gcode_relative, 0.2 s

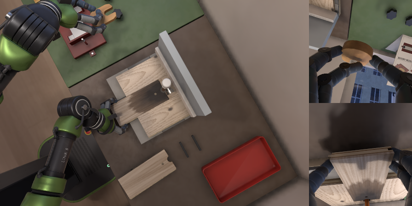R 470 74 863, 35 2 -94, 5 100 3, 88, tips 0 -52 145, 12 53 147, -12 53 147. L 596 343 1095, 64 -4 -77, -11 98 -14, 26, tips 0 23 144, 12 -36 147, -12 -3 139. Base. Camera 586 7 1708, 3 4 -100, 85 -52 1

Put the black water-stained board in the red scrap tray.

T1 G91 G1 X-14.1 Y0.7 Z0.1 A0.0 B0.0 C0.0 S73.2
T1 M100 (thumb) 0.0 -1.6 0.5
T1 M100 (index) 0.0 1.0 0.0
T1 M100 (middle) 0.0 1.0 0.0
T2 G91 G1 X0.0 Y0.0 Z0.0 A0.0 B0.0 C0.0 S10.4
